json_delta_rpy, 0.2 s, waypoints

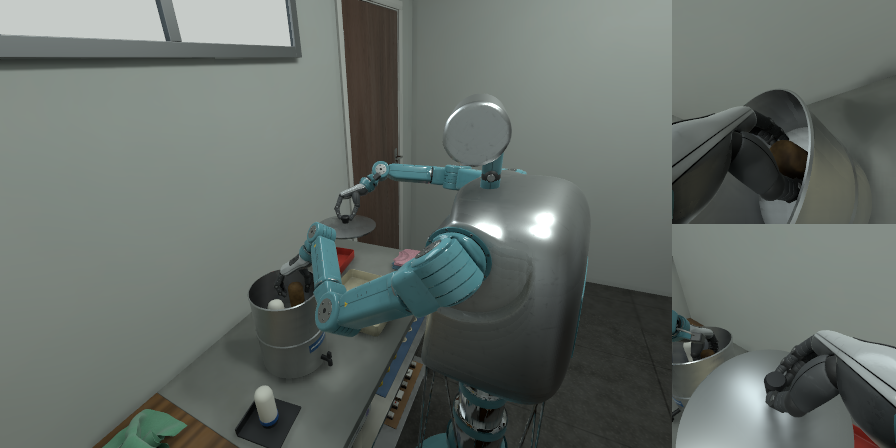R 570 -177 370, -16 58 -80, 92 37 9, 22, tips 15 27 124, 21 67 125, 4 61 125. L 566 129 229, 0 0 -100, -75 -66 0, 58, tips 14 -11 124, 21 -84 126, 4 -83 125. Base. Camera -117 722 851, 58 -71 -41, -79 -60 -9

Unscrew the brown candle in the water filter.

{"right": {"position": {"x": -0.2, "y": -0.3, "z": 0.7}, "grip": 0.07, "thumb": {"thumb_x": 1.0, "thumb_y": 9.0, "thumb_z": -2.0}, "index": {"index_x": -0.2, "index_y": -6.7, "index_z": -1.7}, "middle": {"middle_x": -0.4, "middle_y": -2.9, "middle_z": -1.2}}, "left": {"position": {"x": -0.6, "y": 0.3, "z": 0.7}, "rotation": {"roll": -0.2, "pitch": 0.1, "yaw": -28.6}, "grip": 0.61, "thumb": {"thumb_x": 0.3, "thumb_y": 1.1, "thumb_z": 0.0}, "middle": {"middle_x": -0.1, "middle_y": -1.1, "middle_z": 0.0}}}
